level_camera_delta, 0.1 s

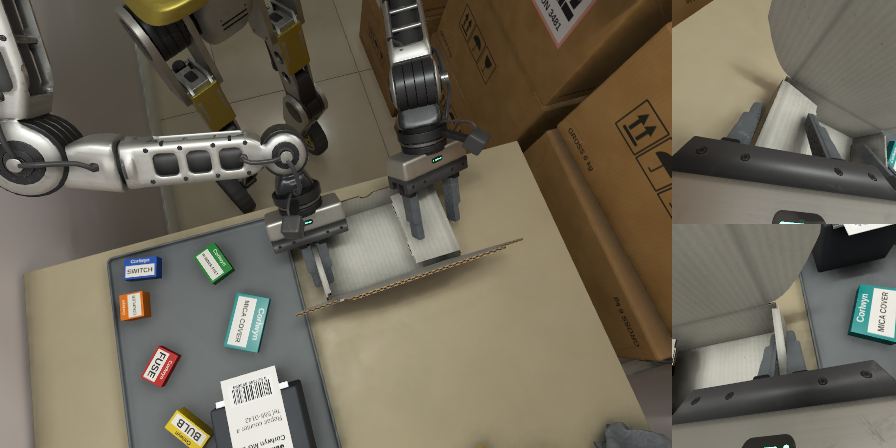R -17 602 86, 24 65 -72, -95 0 -32, 9. L 160 573 167, 25 64 -73, -86 -20 -47, 61. Base. Camera 642, 1 96 27, 100 -1 0

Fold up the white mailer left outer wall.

R500501500498500499498 L501505498504511487497 B500500500
